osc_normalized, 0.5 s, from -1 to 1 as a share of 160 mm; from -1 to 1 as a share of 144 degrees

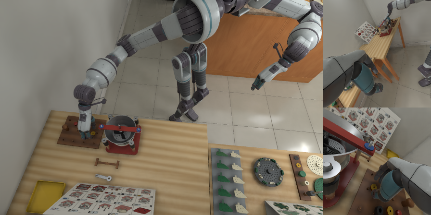R -27 -867 55, 0 -1 -100, 61 -79 1, 33, tips 22 31 153, 34 85 154, 9 85 154. L 414 23 225, -2 -2 -100, 2 100 -2, 23, tips 21 -28 153, 22 -88 154, 9 -54 93. Base. Camera 552 -855 1113, -36 34 -87, 64 77 3

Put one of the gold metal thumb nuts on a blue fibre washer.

[-0.001, 0.001, -0.088, 0.000, 0.000, 0.000, 0.44, 0.000, 0.000, 0.000, 0.000, 0.000, 0.000, 0.000, 0.000, 0.000, 0.000, 0.000, 0.000, 0.000, 0.000, 0.000, 0.61, 0.000, 0.000, 0.000, 0.000, 0.000, 0.000, 0.000, 0.000, 0.000, 0.000, 0.000, 0.000]
